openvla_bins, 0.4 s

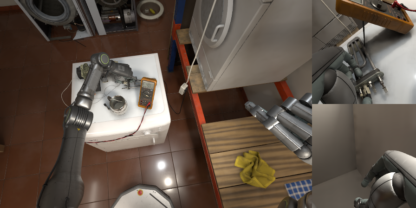R 194 12 323, -54 -57 62, -67 -15 -72, 14, tips 18 33 148, 18 79 149, 7 52 88, -12 48 78, -25 47 71. L -192 -138 1078, -8 38 92, -99 8 -12, 30, tips 19 -22 131, 19 -88 131, 8 -52 87, -12 -49 74, -26 -47 67. Camera 965, 1 -38 -93

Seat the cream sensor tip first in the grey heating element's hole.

128 128 128 128 128 128 31 128 128 128 128 128 128 128 128 128 128 128 128 128 128 128 128 127 125 128 128 128 76 128 128 128 128 127 129 128 128 128 128 128 131 128 128 130
